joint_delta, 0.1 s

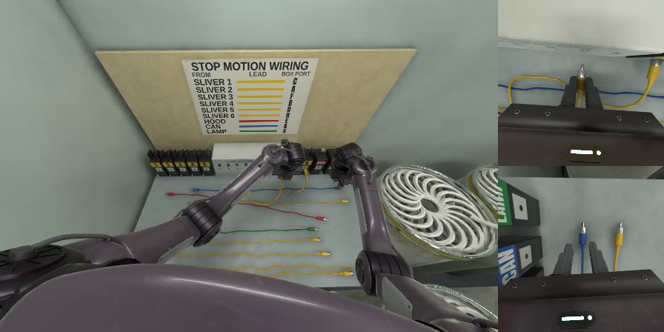R joints 26 12 -3 74 -28 -95 99, 589 -311 47, 7 -25 -97, -96 -29 0, 26. L joints 35 -9 -34 66 -36 -88 81, 569 -59 69, 26 5 -96, 19 -98 0, 13. Torso joints 826. Base. Head 10 52. Camera 131 11 680, 60 11 -79, 17 -98 0

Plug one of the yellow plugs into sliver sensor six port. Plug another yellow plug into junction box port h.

R508505491479527502526500 L509500503488502507494487 B500500500
